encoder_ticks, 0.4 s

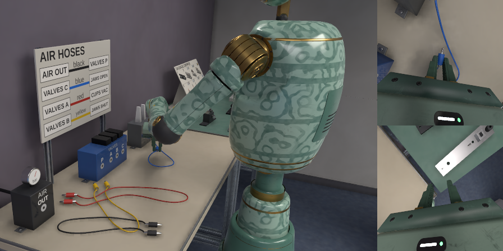R joints -20 66 5 128 71 -94 71, 338 -428 149, 30 -16 -94, -17 -98 11, 34. L joints 39 21 -56 86 67 -86 18, 471 68 46, 18 -27 -94, -82 -57 0, 14. Torso joints 433. Base. Camera -381 1147 625, 52 -79 -32, -82 -56 6
1821,2801,2099,3501,2856,981,2860,34,2488,2283,1407,3022,2815,1071,2254,14,433,0,0,2048

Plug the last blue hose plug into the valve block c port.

1820,2801,2099,3502,2855,981,2860,34,2492,2286,1408,3030,2824,1060,2261,0,433,0,0,2048
